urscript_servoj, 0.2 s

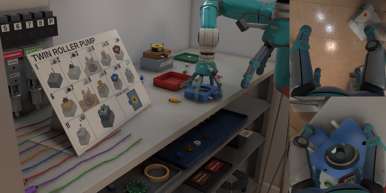R joints 80 78 -88 131 86 -71 116, 344 -287 22, -1 0 -100, 69 -72 -1, 121, tips 0 -67 124, 69 0 124, 0 67 124, -70 0 123. L joints 88 69 -50 105 -72 112 -30, 418 280 265, 0 0 -100, 0 -100 0, 126, tips 0 73 123, 73 0 123, 0 -73 123, -73 0 123. Torso joints 407. Base. Camera 808 845 484, -18 -91 -37, -98 19 1
servoj([1.4003, 1.3604, -1.5443, 2.2914, 1.5000, -1.2396, 2.0318]) # right
rq_move(10) # right
set_thumb([0.000, -0.067, 0.124]) # right
set_index([0.069, 0.000, 0.124]) # right
set_middle([0.000, 0.067, 0.124]) # right
set_ring([-0.070, 0.000, 0.123]) # right
servoj([1.5323, 1.2046, -0.8653, 1.8248, -1.2521, 1.9537, -0.5200]) # left
rq_move(0) # left
set_thumb([0.000, 0.073, 0.123]) # left
set_index([0.073, 0.000, 0.123]) # left
set_middle([0.000, -0.073, 0.123]) # left
set_ring([-0.073, 0.000, 0.123]) # left
set_torso([0.407])
set_base([0.000, 0.000, 0.0000])

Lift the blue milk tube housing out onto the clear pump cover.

servoj([1.3996, 1.3590, -1.5451, 2.2908, 1.4998, -1.2396, 2.0325]) # right
rq_move(1) # right
set_thumb([0.000, -0.069, 0.125]) # right
set_index([0.069, 0.000, 0.125]) # right
set_middle([0.000, 0.069, 0.125]) # right
set_ring([-0.070, 0.000, 0.124]) # right
set_base([0.000, 0.000, 0.0001])
